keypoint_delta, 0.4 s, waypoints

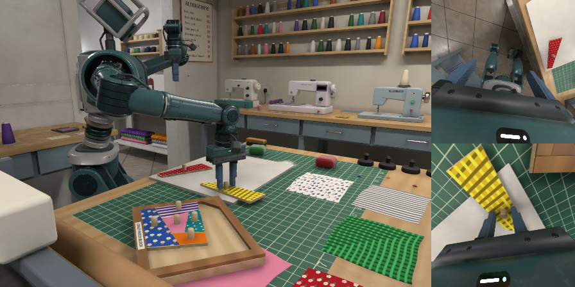R 30 328 841, 1 100 0, -87 1 -49, 33. L -175 30 1327, 0 100 0, 19 0 -98, 110. Base. Camera 1201, 0 24 97, 100 1 0

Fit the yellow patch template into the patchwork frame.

R500500500471500484528500516 B500500500
